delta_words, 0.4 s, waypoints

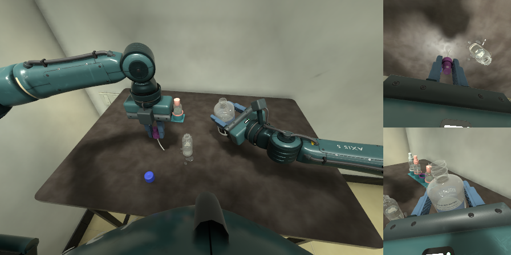R 102 313 387, -53 17 83, 76 -33 55, 64. L -105 329 305, 0 100 0, 100 0 -9, 22. Base. Head 5 45. Camera 440, 0 71 71, 100 0 0

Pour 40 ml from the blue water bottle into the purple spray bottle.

R right 11 down 7 away 1 tipnear 6 cw 2 tipleft 8 close 10 L right 0 close 22
